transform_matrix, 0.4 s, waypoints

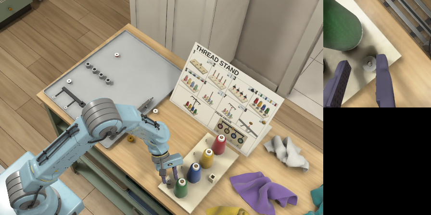R 442 -294 50, -31 -54 -78, -87 50 0, 36. Base. Camera -21 -639 1464, 42 34 -84, 66 -75 2
matrix: -0.394 -0.865 -0.310 0.442 -0.679 0.501 -0.536 -0.294 0.620 0.000 -0.785 0.050; gripper: 0.036
base: 0.000 0.000 0.000

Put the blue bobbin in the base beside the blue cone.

matrix: -0.394 -0.865 -0.311 0.447 -0.679 0.502 -0.536 -0.237 0.619 0.000 -0.785 0.097
